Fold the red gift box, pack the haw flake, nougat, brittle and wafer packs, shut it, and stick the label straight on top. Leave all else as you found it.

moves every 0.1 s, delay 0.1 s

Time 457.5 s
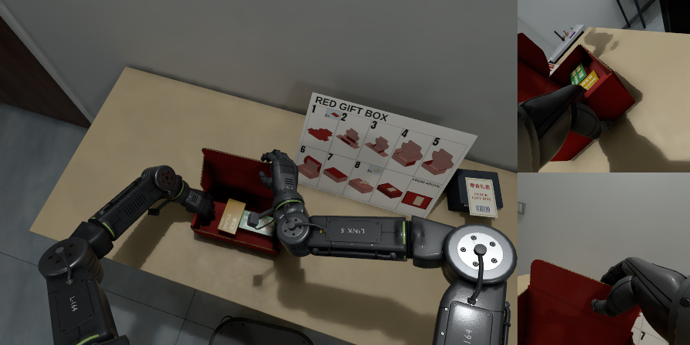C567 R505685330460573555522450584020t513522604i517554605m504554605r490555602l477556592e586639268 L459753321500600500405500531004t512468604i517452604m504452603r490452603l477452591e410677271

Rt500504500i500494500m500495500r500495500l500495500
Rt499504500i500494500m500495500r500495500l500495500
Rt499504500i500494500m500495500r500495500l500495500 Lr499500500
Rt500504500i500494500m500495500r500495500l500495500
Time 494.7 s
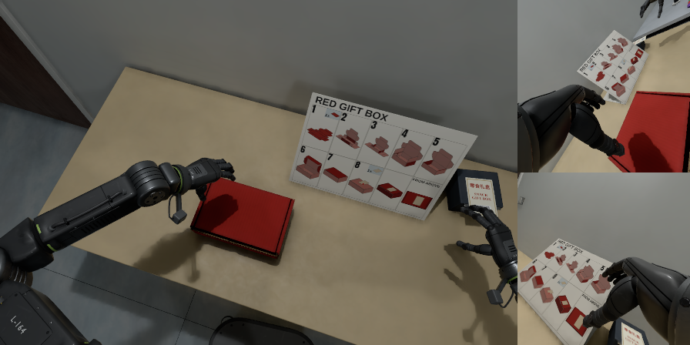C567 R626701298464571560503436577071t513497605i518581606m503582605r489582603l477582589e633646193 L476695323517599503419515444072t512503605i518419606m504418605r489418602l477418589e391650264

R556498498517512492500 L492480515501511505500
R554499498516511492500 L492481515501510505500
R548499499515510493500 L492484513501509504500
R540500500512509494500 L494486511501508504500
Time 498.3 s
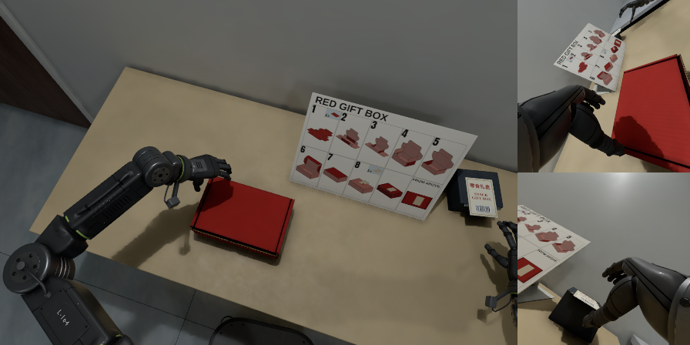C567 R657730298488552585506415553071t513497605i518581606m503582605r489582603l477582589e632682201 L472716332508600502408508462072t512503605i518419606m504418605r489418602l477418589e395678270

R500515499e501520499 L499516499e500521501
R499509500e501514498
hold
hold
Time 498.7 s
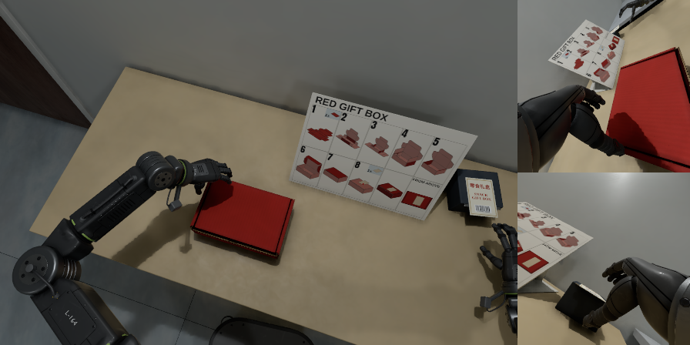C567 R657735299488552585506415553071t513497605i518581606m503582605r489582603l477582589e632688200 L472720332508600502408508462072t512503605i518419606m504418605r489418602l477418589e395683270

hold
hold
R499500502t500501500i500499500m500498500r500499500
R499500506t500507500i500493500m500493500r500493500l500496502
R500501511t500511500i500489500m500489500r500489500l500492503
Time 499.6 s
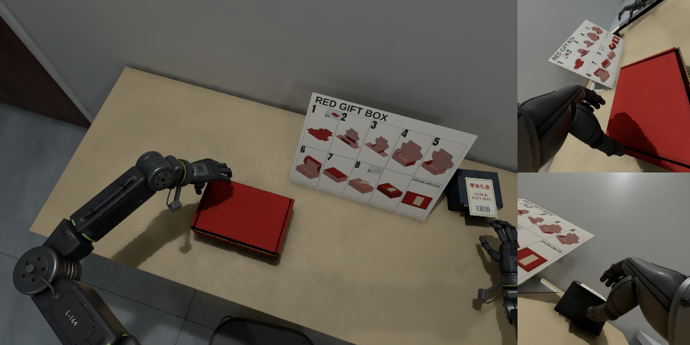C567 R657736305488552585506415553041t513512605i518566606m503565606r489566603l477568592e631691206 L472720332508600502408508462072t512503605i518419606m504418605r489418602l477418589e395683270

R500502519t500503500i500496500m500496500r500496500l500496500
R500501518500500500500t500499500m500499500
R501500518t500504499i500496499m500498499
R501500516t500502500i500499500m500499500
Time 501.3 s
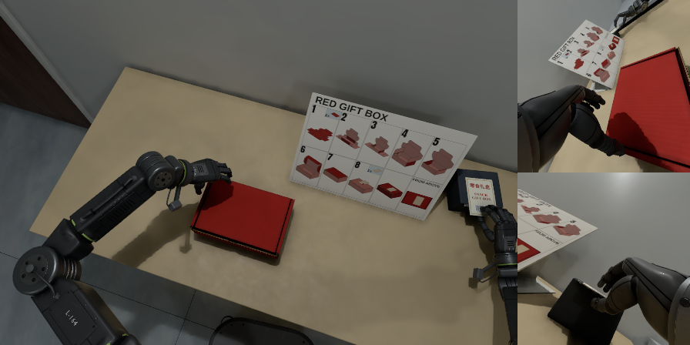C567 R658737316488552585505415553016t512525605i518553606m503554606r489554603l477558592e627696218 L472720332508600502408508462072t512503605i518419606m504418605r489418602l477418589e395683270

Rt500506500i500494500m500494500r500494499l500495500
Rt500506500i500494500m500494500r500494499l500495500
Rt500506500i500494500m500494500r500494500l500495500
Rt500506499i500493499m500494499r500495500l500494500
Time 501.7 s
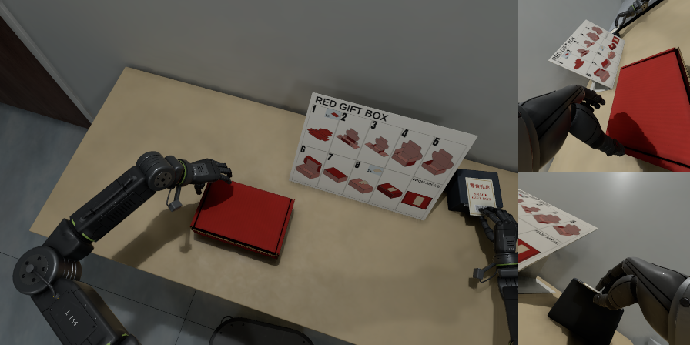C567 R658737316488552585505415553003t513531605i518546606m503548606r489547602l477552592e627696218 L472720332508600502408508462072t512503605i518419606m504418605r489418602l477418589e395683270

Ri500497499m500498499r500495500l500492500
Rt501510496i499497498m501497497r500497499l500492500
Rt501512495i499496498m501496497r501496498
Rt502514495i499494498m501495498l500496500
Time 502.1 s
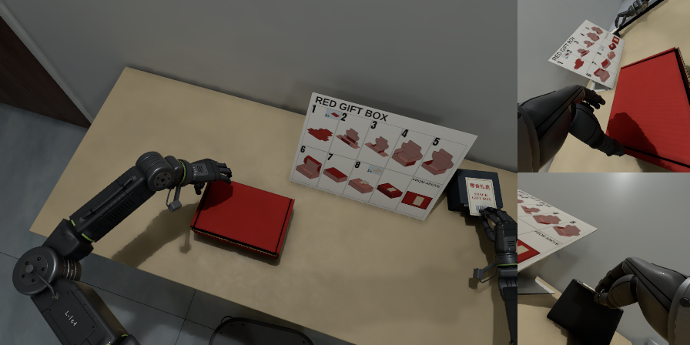C567 R658737316488551585505415552000t512533604i518544605m504547605r489546603l477543592e627696218 L471720332508600502408508462072t512503605i518419606m504418605r489418602l477418589e395683270

Rt502513495r501495498
Rt501513495i499493497m500494498
Rl501498499
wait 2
R500500499
R500497498
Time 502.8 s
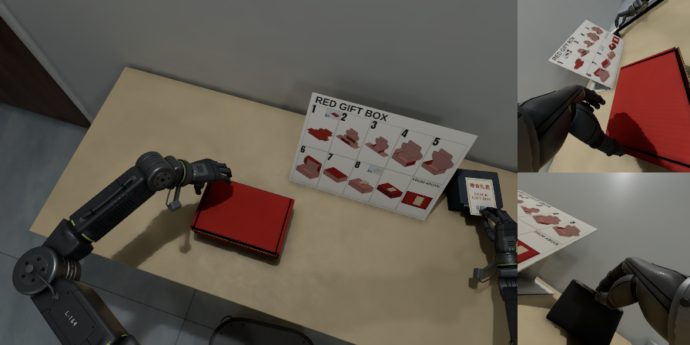C567 R658737316488551585505415552000t512534604i517543605m503546605r489546603l477541592e627696218 L471720332508600502408508462072t512503605i518419606m504418605r489418602l477418589e395683270

R499495497t502513495m500495498r501495498l499500500
R499494496
R499493495
R500493494
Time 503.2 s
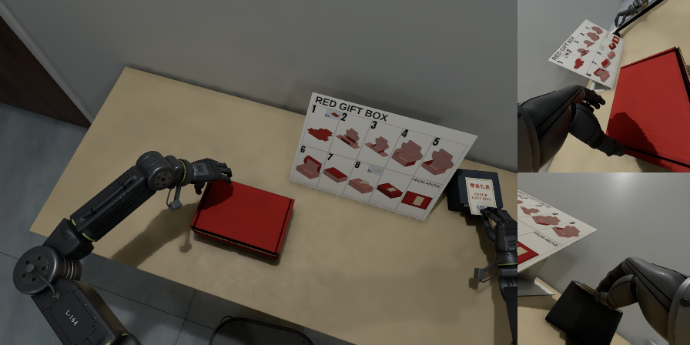C567 R658735316488552585505415552000t512534604i517543605m503545605r490544602l476541592e628694216 L472720332508600502408508462072t512503605i518419606m504418605r489418602l477418589e395683270

R500492494m500497499l501499500
R499493496
hold
hold
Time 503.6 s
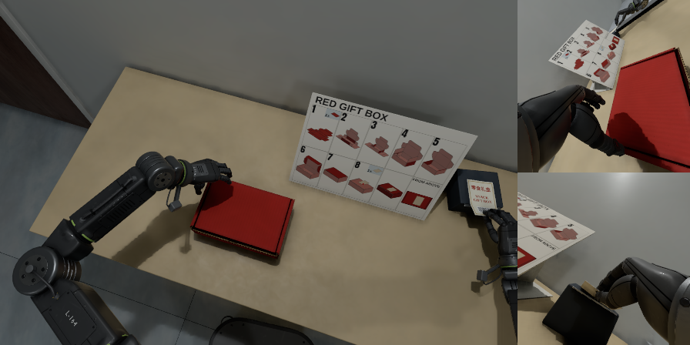C567 R658733315488552585505415552000t513535604i517544605m503544605r490542601l477541592e629693214 L472720332508600502408508462072t512503605i518419606m504418605r489418602l477418589e395683270

hold
hold
R499497498
R499494497
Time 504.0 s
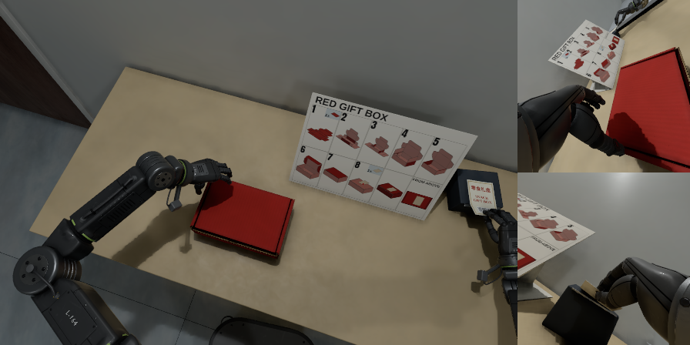C567 R658733315488552585505415553000t513535604i517544605m503544605r490542601l477540592e629693214 L472720332508600502408508462072t512503605i518419606m504418605r489418602l477418589e395683270

R499492496
R499492496
R499492496
R499492497t501511496r500501500
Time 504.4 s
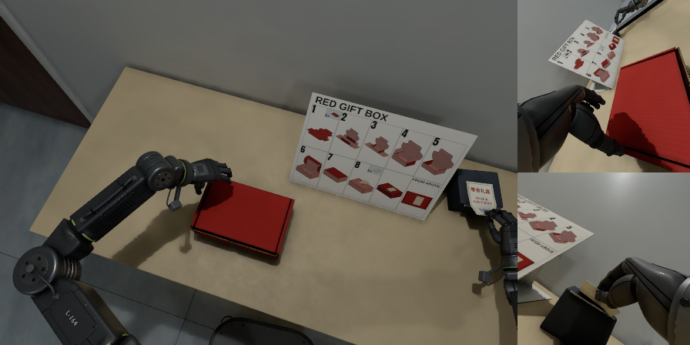C567 R658731314488552585505415553000t513535604i517544605m503544605r490541601l477540592e630691211 L472720332508600502408508462072t512503605i518419606m504418605r489418602l477418589e395683270

R499492497
R498492497
R498492496
R499492496
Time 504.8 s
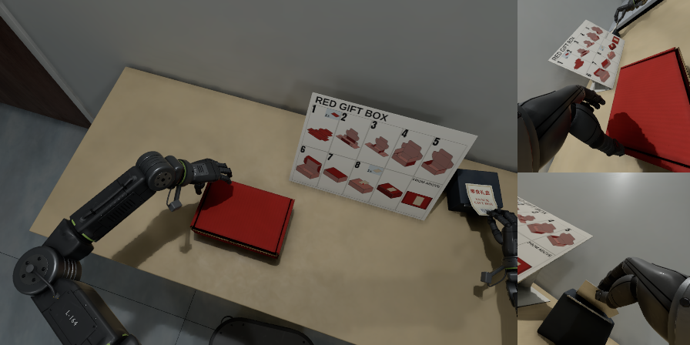C567 R658729313488552585505415553000t513536604i517544605m503544605r490542601l477540592e631689209 L472720332508600502408508462072t512503605i518419606m504418605r489418602l477418589e395683270

R499493496
R499493496
R498493496
R498492496
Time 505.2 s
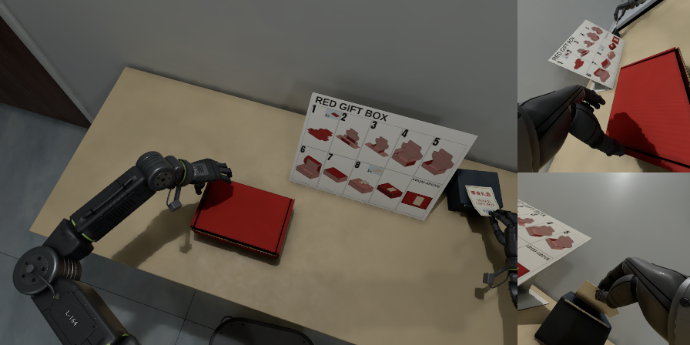C567 R658726312488552585505415553000t513536604i517544605m503544605r490542601l477540592e631688207 L472720332508600502408508462072t512503605i518419606m504418605r489418602l477418589e395683270

R498492496t500510496i500492497r500501500
R498492496
R498493496
R498493495
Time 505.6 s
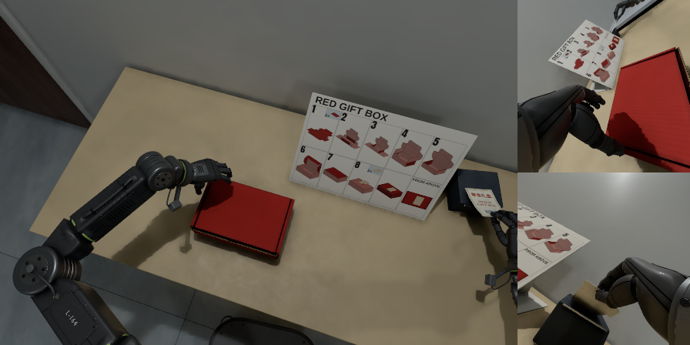C567 R657724311488552585505415553000t513536604i517544605m503544605r490543601l477540592e632687205 L472720332508600502408508462072t512503605i518419606m504418605r489418602l477418589e395683270

R498493496
R498493495
R498493495
R497493495
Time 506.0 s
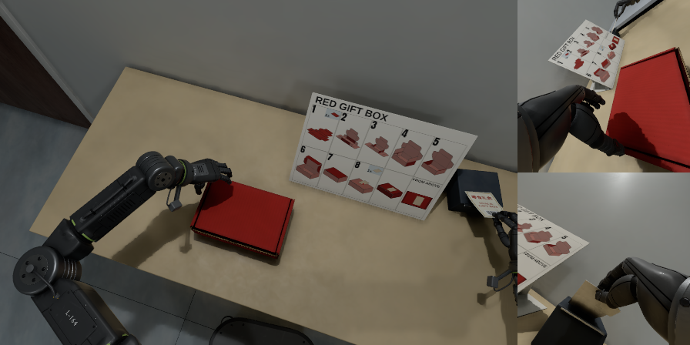C567 R657722309488552585505415553000t512536604i517544605m503544605r490544601l477540592e632685203 L472720332508600502408508462072t512503605i518419606m504418605r489418602l477418589e395683270

R497493495
R497493495
R497494495
R497494495
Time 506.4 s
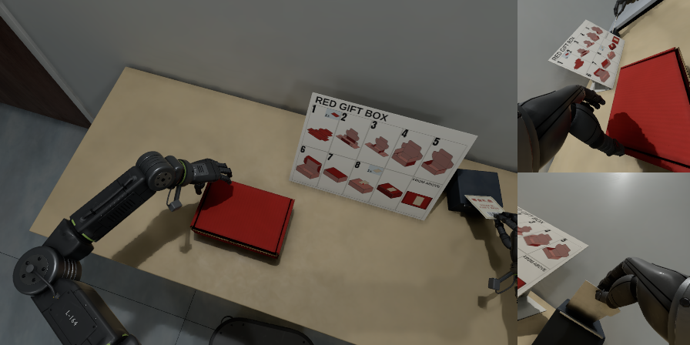C567 R656720308488552585505415553000t512536604i517544605m503544605r490544601l477540592e632684201 L472720332508600502408508462072t512503605i518419606m504418605r489418602l477418589e395683270

R496494495
R497493495
R496493495
R496494495
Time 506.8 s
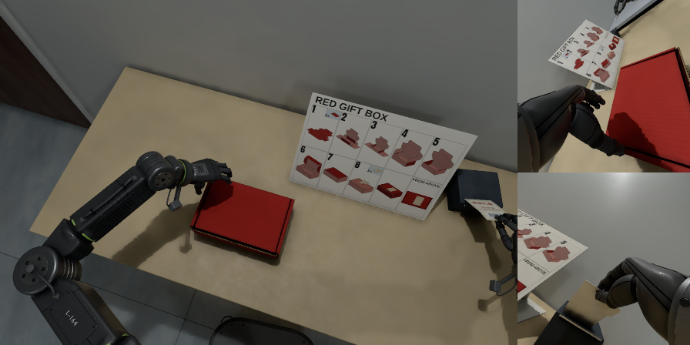C567 R655718307488552585505415553000t512536604i517544605m503544605r490544601l477540592e633683198 L472720332508600502408508462072t512503605i518419606m504418605r489418602l477418589e395683270

R495494495
R496494495
R496494495
R496494495
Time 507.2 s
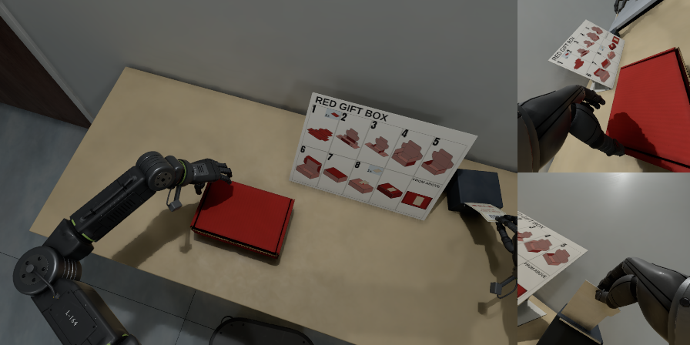C567 R654717305488552585505415553000t512536604i517544605m503544605r490544601l477540592e633682196 L472720332508600502408508462072t512503605i518419606m504418605r489418602l477418589e395683270

R496494495t499510496
R496494495
R497494495
R497494495
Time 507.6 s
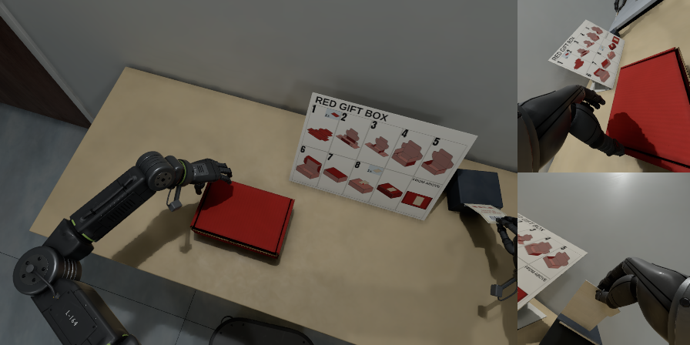C567 R653715304488552585505415553000t512536604i517544605m503544605r490544601l477540592e633681194 L472720332508600502408508462072t512503605i518419606m504418605r489418602l477418589e395683270

R497494495
R497494495
R497495496
hold
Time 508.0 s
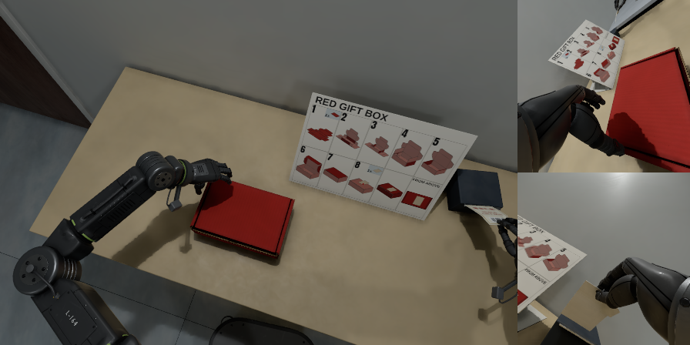C567 R652713302488552585505415553000t512536604i517544605m503544605r490544601l477540592e633680192 L472720332508600502408508462072t512503605i518419606m504418605r489418602l477418589e395683270

hold
hold
R491498498
R481497496500501500500
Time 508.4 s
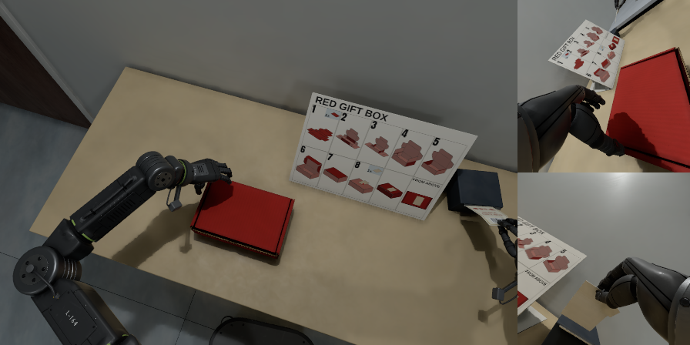C567 R652713302488552585505415553000t512536604i517544605m503544605r490544601l477540592e633679191 L472720332508600502408508462072t512503605i518419606m504418605r489418602l477418589e395683270

R468496494
R458495493500502500500
R452495492500502500500
R449496491500502500500t500509497i500492497m501497498
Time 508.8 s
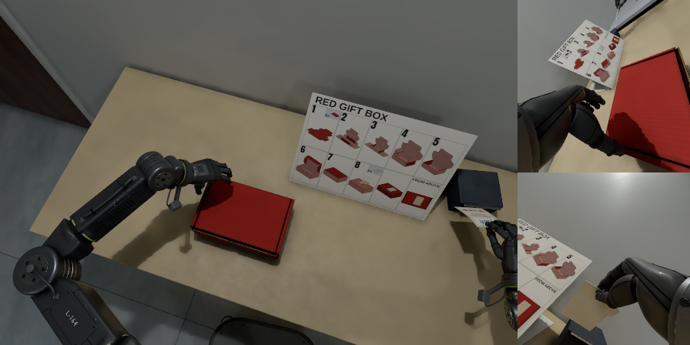C567 R639711300490552585507415552000t512536604i517544605m503544605r490544601l477540592e632677186 L472720332508600502408508462072t512503605i518419606m504418605r489418602l477418589e395683270

R448496492500502500500
R448496493500502500500
R448496496500502500500
R448496498500502500500
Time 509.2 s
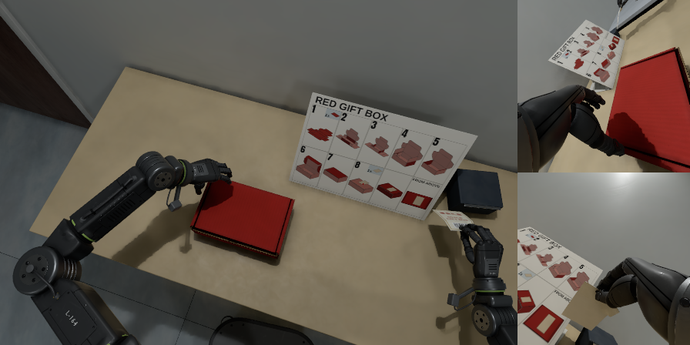C567 R622710298492552585508415552000t512535604i517543605m504545605r490544601l477540592e631675182 L472720332508600502408508462072t512503605i518419606m504418605r489418602l477418589e395683270

R448498501500502500500
R449498502500502500500
R449499503500502500500
R449499503500502500500
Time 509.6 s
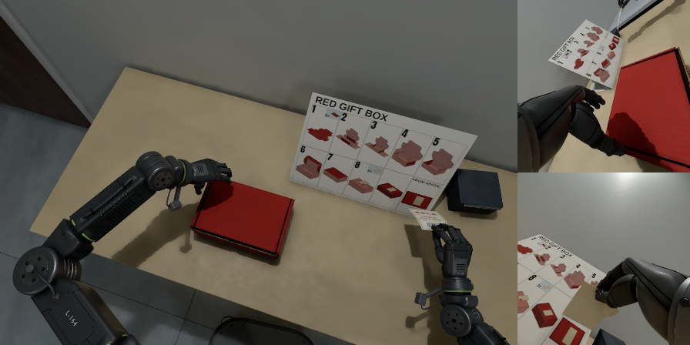C567 R605710299495552586510415552000t512535604i517543605m504545605r490544601l477540592e632677186 L472720332508600502408508462072t512503605i518419606m504418605r489418602l477418589e395683270

R448500503500502500500
R449500503500502500500e501514534
R449500504500502499500e500514539
R449499504500502499500e498515544
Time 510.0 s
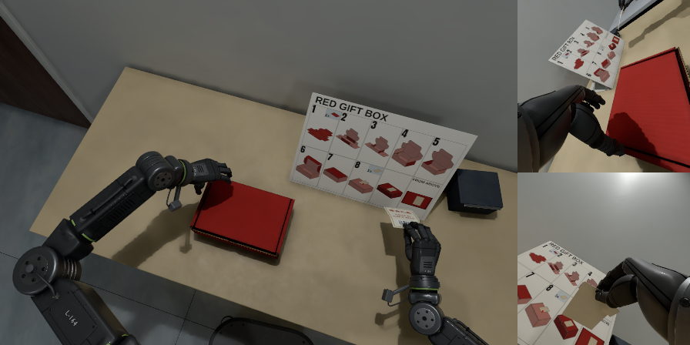C567 R588710300497551586511415551000t512535604i517543605m504545605r490544601l477540592e633682197 L472720332508600502408508462072t512503605i518419606m504418605r489418602l477418589e395683270

R448499504500502500500
R448499503500502500500
R449498503500503500500
R449498504e481530551
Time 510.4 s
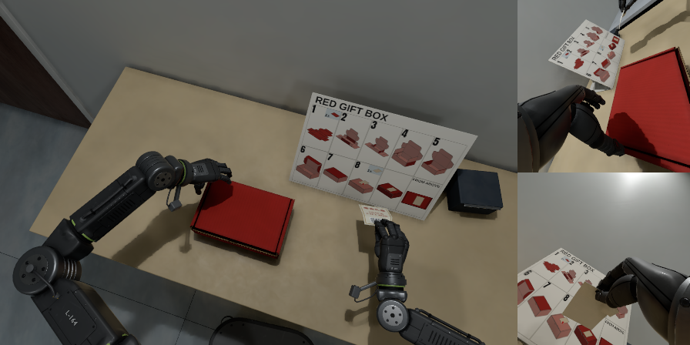C567 R570709301500552586513415551000t512535604i517543605m504545605r490544601l477540592e630689213 L471720332508600502408508462072t512503605i518419606m504418605r489418602l477418589e395683270

R449499504500502500500e475538548
R448500504500502500500e467555538
R449500504500502500500e458571526
R450500504500503500500e447580516
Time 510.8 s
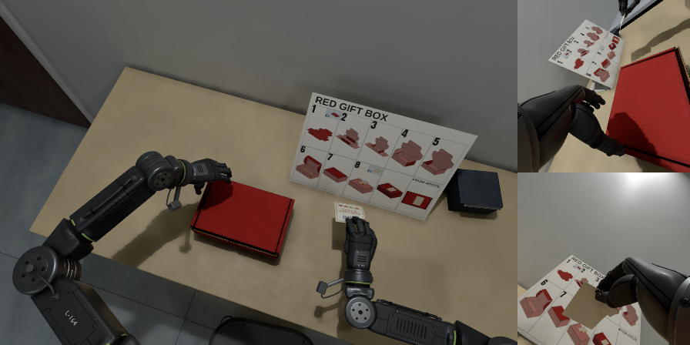C567 R552709303502552585514415551000t512535604i517543605m504545605r490544601l477540592e620706227 L471720332508600502408508462072t512503605i518419606m504418605r489418602l477418589e395683270

R451500503e439578510
R451500503501503501500e433568507
R451500503501503501500e431556507
R450501504501503500500e431545506
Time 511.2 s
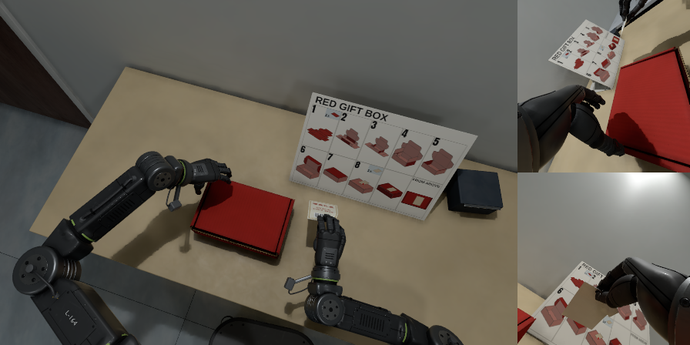C567 R535710305505552585516416551000t512535604i517543605m504545605r490544601l477540592e598730231 L471720332508600502408508462072t512503605i518419606m504418605r489418602l477418589e395683270

R449501503t501510496i500494497e430537504
R449501503501502500500e429532499
R449501503e429526495
R450501503501502500500e429521491
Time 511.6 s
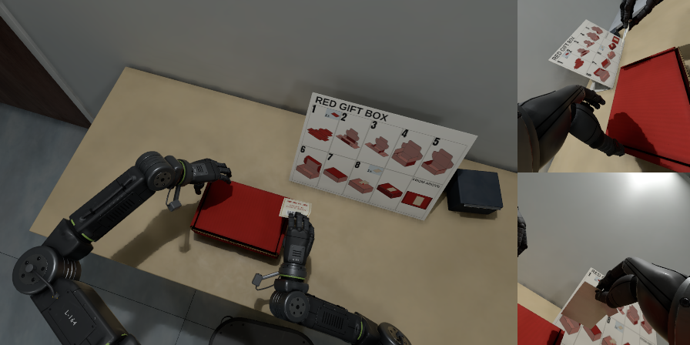C567 R518710306508552585517415550000t512535604i518543605m504545605r490544601l477540592e574742231 L471720332508600502408508462072t512503605i518419606m504418605r489418602l477418589e395683270

R451502504500502500500e434513491
R453503505e448503503
R457505506500501500500e465493515
R464507507e479489522
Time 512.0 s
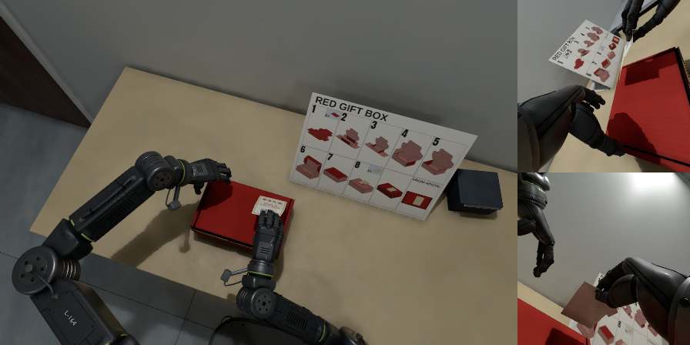C567 R501711308510552585518415550000t512535604i518543605m504545605r490544601l477540592e554744231 L471720332508600502408508462072t512503605i518419606m504418605r489418602l477418589e395683270

R473506507e485489519
R480505505
R488502503500500501500
R495501500
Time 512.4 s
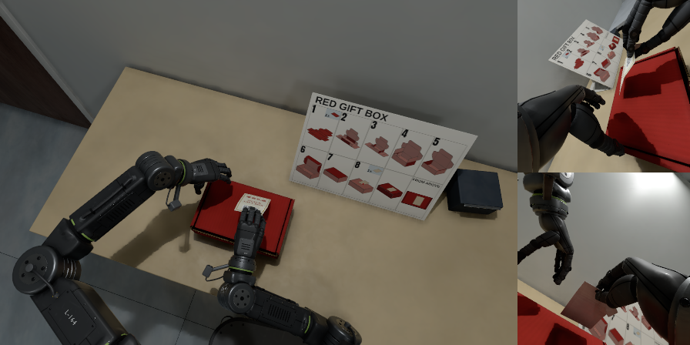C567 R493714311510552585518415550000t512535604i518543605m504545605r490544601l477540592e550741236 L471720332508600502408508462072t512503605i518419606m504418605r489418602l477418589e395683270

hold
Rt502509497i499494498m500496498
hold
hold
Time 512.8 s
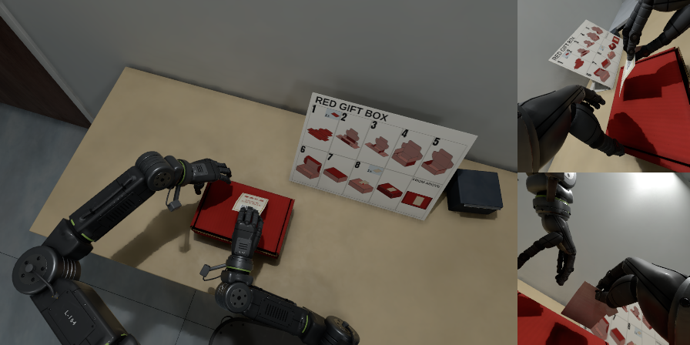C567 R493714311510552585519415550000t513535604i518543605m504545605r490544601l477540592e549741236 L471720332508600502408508462072t512503605i518419606m504418605r489418602l477418589e395683270

hold
hold
R502500499
hold
hold
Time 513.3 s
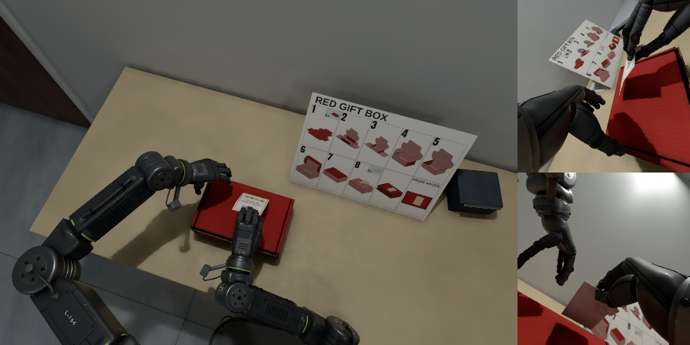C567 R493714311510552585519415550000t513535604i518543605m504544605r490544601l477540592e550741236 L471720332508600502408508462072t512503605i518419606m504418605r489418602l477418589e395683270

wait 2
R501500499 L501500499
Re502494499 Le500495500
Re503490497 Le500491500
Re504485495 Le500487499
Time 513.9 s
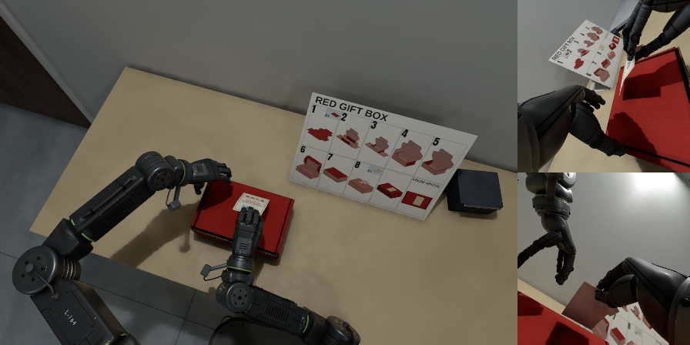C567 R493714311510552585519415550000t513535604i518543605m504544605r490544601l477540592e550740235 L471721332508600502408508462072t512503605i518419606m504418605r489418602l477418589e395682270

Re505483494 Le501486499
Re505480494 Le501485499
Re504480494 Le501485500
Re503481495 Le501485500
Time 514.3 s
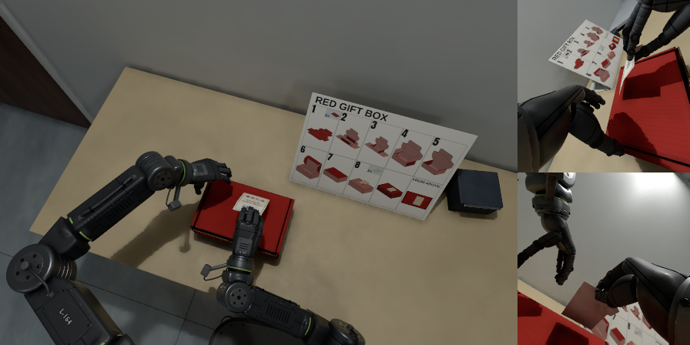C567 R493714311510552585519415549000t513535604i518543605m504544605r490544601l477540592e552734233 L471720332508600502408508462072t512503605i518419606m504418605r489418602l477418589e396677269

R501499498e503483496 Le501487500
Re502486497 Le501490500
L501498498
hold
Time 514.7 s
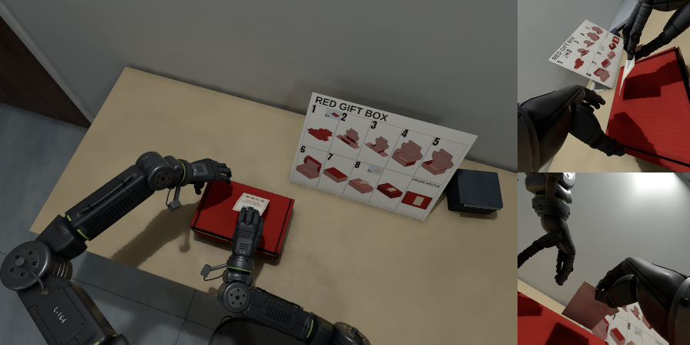C567 R493714311510552585519415549000t513535604i518543605m504544605r490544601l477540592e553729232 L471721332508600502408508462072t512503605i518419606m504418605r489418602l477418589e396673269

hold
hold
hold
R501500500e501497505 L500499499
R501502501e502496507
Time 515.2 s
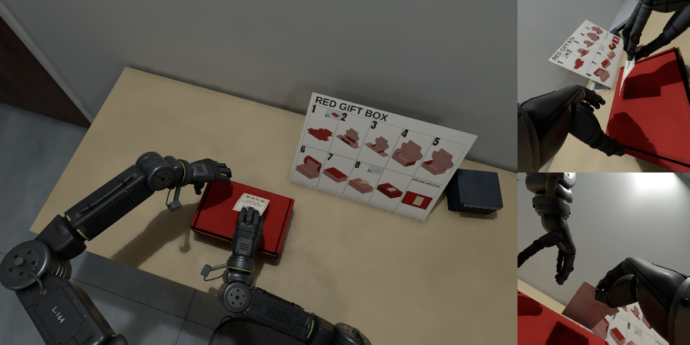C567 R493714311510552585519415550000t513535604i518543605m504544605r490544601l477540592e553729232 L471720332508600502408508462072t512503605i518419606m504418605r489418602l477418589e396673269

R501504502
R500505503 L501499499
R500506502t503510496i499493497m500497499
R500506501
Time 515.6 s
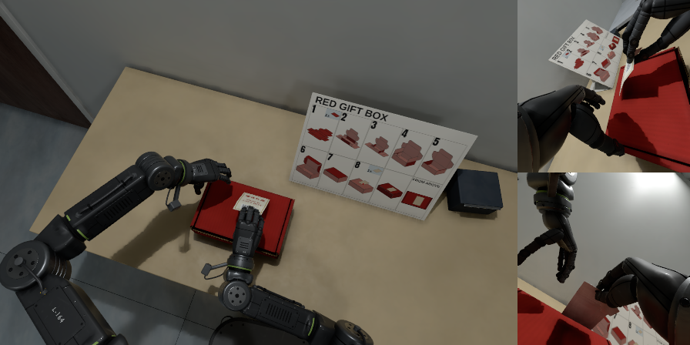C567 R493716312510552585519415550000t513535604i518543605m504544605r490544601l477540592e554728233 L471720332508600502408508462072t512503605i518419606m504418605r489418602l477418589e396673269

R501506499
R501506497
R500506496
R499505495
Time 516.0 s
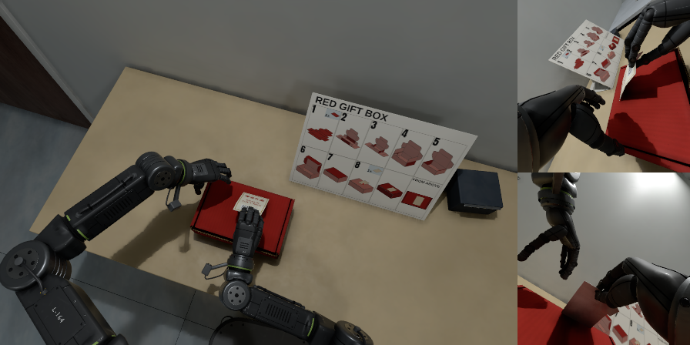C567 R493718312510552585519415550000t513535604i518543605m503544605r490544601l477540592e554728232 L471720332508600502408508462072t512503605i518419606m504418605r489418602l477418589e396673269

R499505495
R499504495
R500504494
R500504494
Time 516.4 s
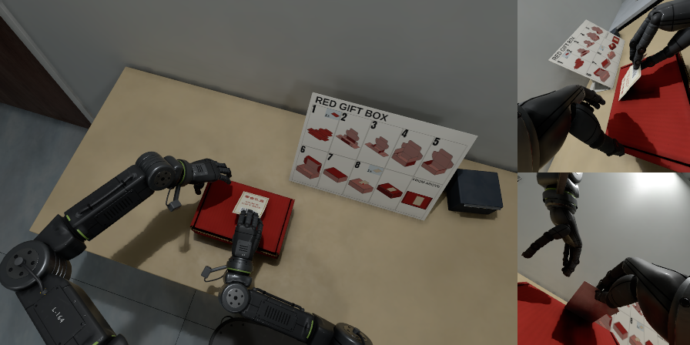C567 R493720310510552585519415550000t513535604i518543605m503544605r490544601l477540592e554729231 L471720332508600502408508462072t512503605i518419606m504418605r489418602l477418589e396673269

R499505494
R499506495
R499506495
R500506496
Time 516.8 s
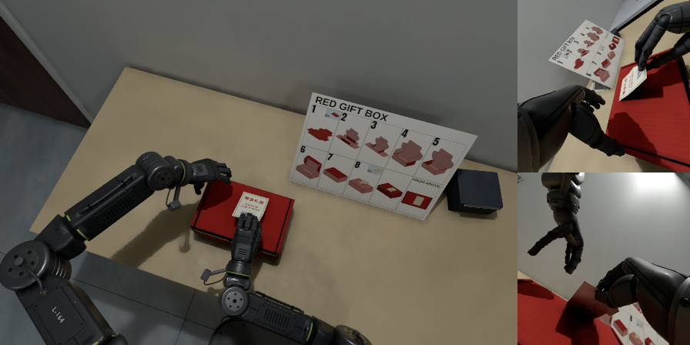C567 R492722309510552585519415550000t513535604i518543605m503544605r490544601l477540592e553729230 L471720332508600502408508462072t512503605i518419606m504418605r489418602l477418589e396673269

R500506496
R500506496e497502494
R499506496
R499506496
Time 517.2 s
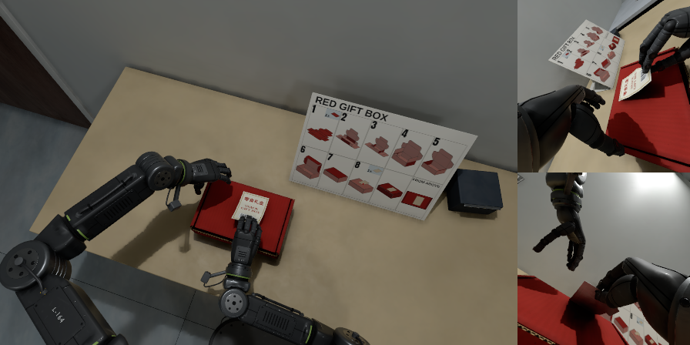C567 R492724308510552585519415550000t513535604i518543605m503544605r490544601l477540592e553730228 L471720332508600502408508462072t512503605i518419606m504418605r489418602l477418589e396673269

R500505496
R501505497
R501504497
R500503497
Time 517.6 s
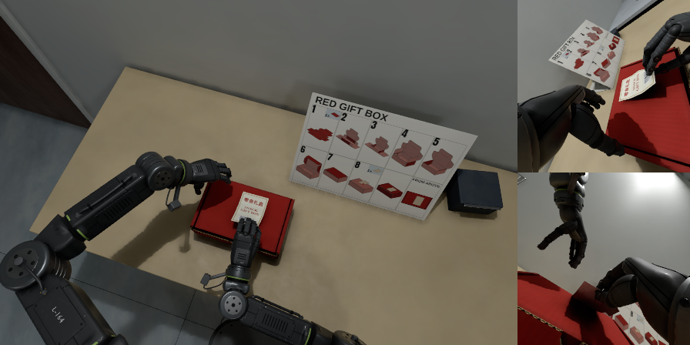C567 R492726307510552585519415550000t513535604i518543605m503544605r490544601l477540592e553731227 L471720332508600502408508462072t512503605i518419606m504418605r489418602l477418589e396673269

R500502498
hold
hold
hold
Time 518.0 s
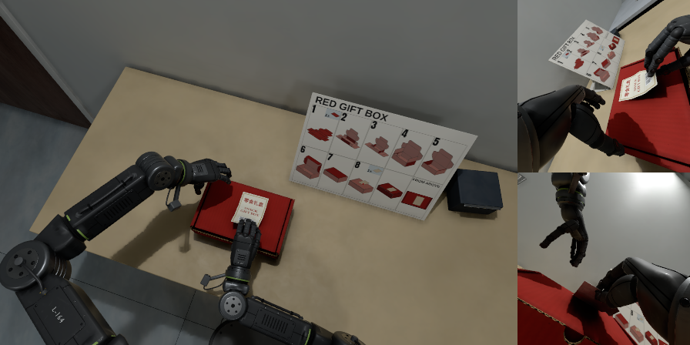C567 R492727307510552585519415550000t513535604i518543605m503544605r490544601l477540592e553731227 L471720332508600502408508462072t512503605i518419606m504418605r489418602l477418589e396673269

R501500498 L505500498t500498500i500501500m500502500r500503500l500502501
L509501497t500496500i500503500m500505500r500506500l500504502
R501502498 L515503496500501500500t500496500i500503500
R500502498500501500500 L519504495501502500500t500496500i500503500m500505500r500506500l500504502
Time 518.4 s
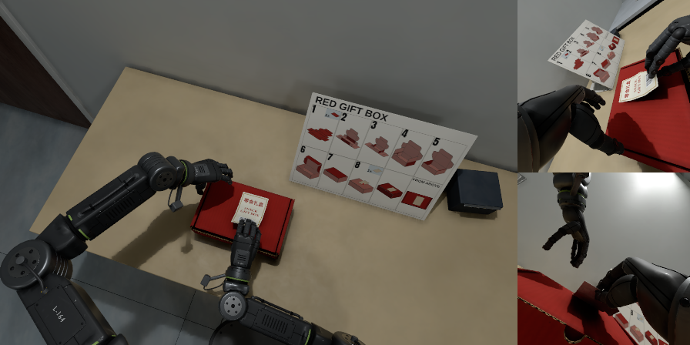C567 R492727306510552585519415550000t513535604i518543605m503544605r490544601l477540592e553731227 L474721331508600502408508462066t513500605i518422606m504422605r489423602l477421590e397673270

R500503498 L521504494t500496500i500503500m500505500r500506500l500504501
R500503498 L522504494501502500500t500496500i500503500m500505500r500506500l500504501
R500503498 L522505493501502500500t500496500i500503500m500505500r500506500l500506500
R500503498 L524505493t500496500i500503500m500505500r500505500l500506500
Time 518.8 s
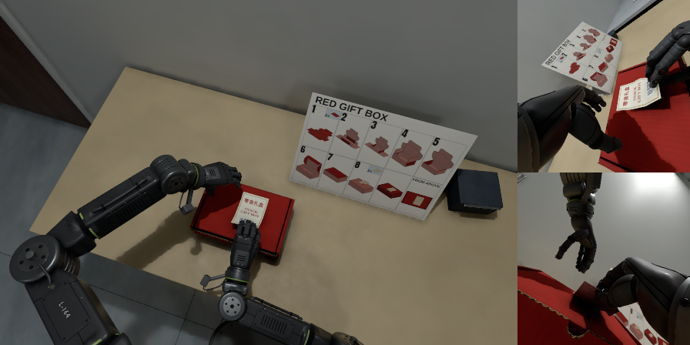C567 R491729306511552585519415550000t513535604i518543605m503544605r490544601l477540592e552731227 L481723330508600503407509464057t513496605i518425606m504428605r489430602l477427592e400675273

R500503498500501500500 L523505493501502500500t500496500i500503500m500505500r500505500l500505500
R500503498 L523504494500502500500t500496500i500503500m500505500r500505500l500506500
R500503498 L522505494500502500500t500496500i500503500m500505500r500505500l500506500
R500503498 L522506493500502500500t500496500i500503500m500505500r500505500l500505500
